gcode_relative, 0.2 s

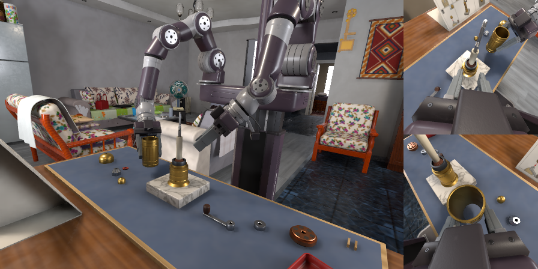R 450 -144 90, 37 60 -71, 86 -52 0, 55. L 436 66 172, 37 -60 -71, -85 -52 0, 36. Base. Camera 894 413 344, -78 -58 -25, -61 79 5

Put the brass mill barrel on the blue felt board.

T1 G91 G1 X0.5 Y-0.1 Z-19.5 A0.0 B0.0 C0.0 S48.8
T2 G91 G1 X9.7 Y-17.6 Z-8.8
